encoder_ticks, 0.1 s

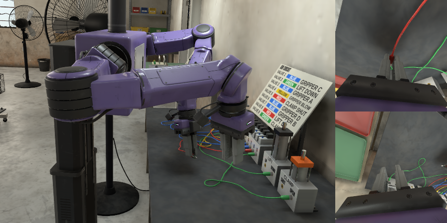R joints 143 91 41 122 -55 -100 18, 427 -360 213, 14 14 -98, -70 72 0, 23. L joints 105 10 57 122 -95 -58 85, 332 -44 70, 18 -21 -96, 76 65 0, 12. Torso joints 829. Base. Camera 305 -1079 541, -6 95 -30, 100 8 5
3680,3082,2514,3433,1424,911,2249,23,3246,2167,2699,3437,970,1385,3012,12,829,0,0,2048

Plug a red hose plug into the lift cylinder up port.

3680,3082,2515,3433,1424,911,2250,23,3256,2160,2698,3390,1000,1376,3075,0,828,0,0,2048
